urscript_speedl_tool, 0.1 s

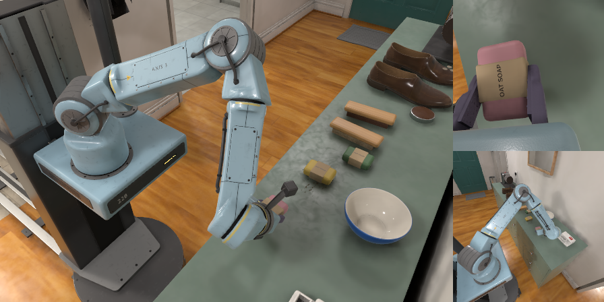R 120 671 488, 55 66 52, 69 0 -72, 51. Base. Camera 1555, 0 69 73, 100 0 0

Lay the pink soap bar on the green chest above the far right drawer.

speedl(in_tool([-0.078, -0.002, 0.020, 0.26, -0.02, -0.28]), a=5)
rq_move(106)
set_base([0.000, 0.000, 0.00])
